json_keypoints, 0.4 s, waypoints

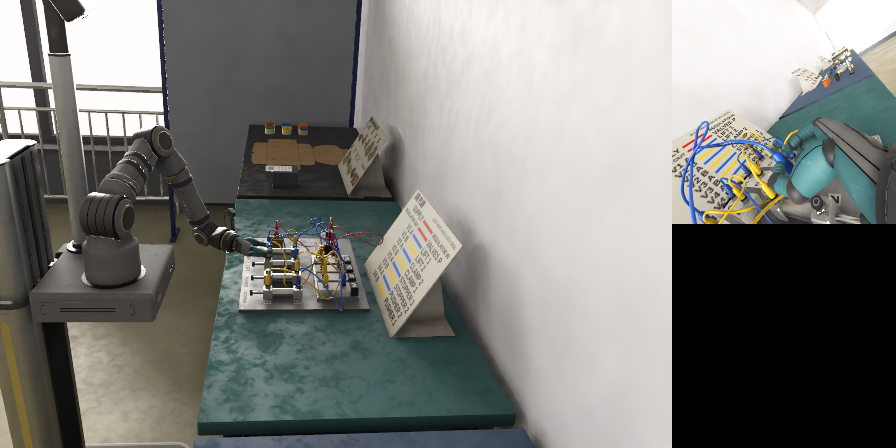R 451 193 121, 98 12 -14, 12 -99 1, 1, tips 15 28 90, 16 47 91, 6 38 53. Base. Camera 472 -1292 832, 10 92 -39, 100 -8 6
{"arm": {"points": [333.4, 179.2, 137.4, 450.1, 204.0, 120.8, 452.6, 182.7, 120.9], "thumb": [14.9, 28.3, 90.2], "index": [15.5, 46.8, 91.0], "middle": [5.7, 37.9, 52.7]}, "base": [0.0, 0.0, 0.000]}

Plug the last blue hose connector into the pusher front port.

{"arm": {"points": [330.1, 186.9, 103.6, 447.9, 207.0, 88.9, 449.6, 187.1, 89.0], "thumb": [15.9, 35.1, 86.9], "index": [16.6, 39.7, 88.0], "middle": [5.7, 37.9, 52.6]}, "base": [-0.2, 0.0, 0.000]}
